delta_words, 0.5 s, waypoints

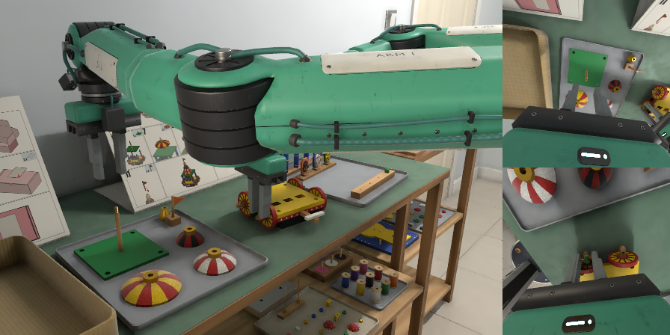R 16 387 843, 0 100 -1, -59 0 81, 22. L -245 266 747, 0 100 0, 74 0 68, 30. Base. Camera 436, 0 33 94, 100 0 0

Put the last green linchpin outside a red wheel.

R right 37 up 70 away 32 L right 0 B500500500
